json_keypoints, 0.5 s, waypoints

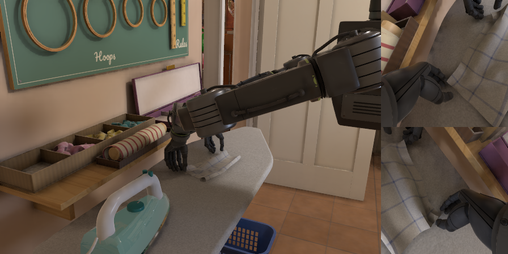R 543 -165 899, -30 -8 -95, 92 23 -31, 20, tips 12 23 104, 18 56 105, 3 56 105, -11 56 102, -23 58 92. L 570 49 900, -27 15 -95, -82 48 31, 20, tips 12 -23 105, 18 -56 105, 3 -56 105, -11 -56 102, -23 -58 92. Base. Camera 37 911 1366, 48 -82 -30, -87 -50 0
{"right": {"points": [579.7, -155.7, 1012.6, 524.8, -169.7, 905.0, 561.9, -160.3, 892.4], "thumb": [12.5, 22.9, 104.5], "index": [18.0, 55.8, 105.2], "middle": [3.2, 55.7, 104.9], "ring": [-10.9, 55.9, 101.9], "little": [-23.2, 58.0, 91.7]}, "left": {"points": [602.8, 30.4, 1014.3, 553.7, 58.6, 906.7, 586.7, 39.3, 894.1], "thumb": [12.4, -23.0, 104.7], "index": [17.9, -55.8, 105.0], "middle": [3.3, -56.0, 105.2], "ring": [-10.9, -56.4, 102.4], "little": [-22.8, -58.0, 91.9]}, "base": [0.0, 0.0, 0.000]}

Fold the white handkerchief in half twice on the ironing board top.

{"right": {"points": [580.2, -178.1, 1023.2, 534.2, -194.9, 911.7, 572.3, -179.9, 901.7], "thumb": [12.2, 22.6, 104.5], "index": [18.0, 56.6, 105.2], "middle": [3.2, 56.4, 104.9], "ring": [-10.9, 56.4, 101.8], "little": [-23.2, 58.3, 91.7]}, "left": {"points": [605.4, 51.8, 1023.9, 563.5, 76.9, 912.3, 598.3, 55.8, 902.3], "thumb": [12.5, -22.2, 104.7], "index": [17.9, -56.3, 105.0], "middle": [3.3, -55.6, 105.2], "ring": [-10.9, -56.7, 102.4], "little": [-22.9, -58.2, 91.9]}}
